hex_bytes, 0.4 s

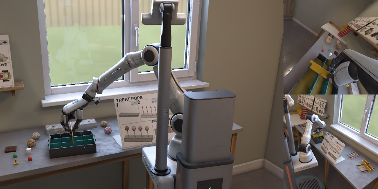R -383 719 1570, -9 100 0, -96 -8 -28, 0, tips 21 57 176, 33 76 178, 9 76 177, -15 61 79, -31 59 72. Base. Camera 832, 0 30 95, 100 -2 0

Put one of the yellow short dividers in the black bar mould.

80D7FD8687BB7E27FEFFF800800800800800800800800800800800800800800800800800800
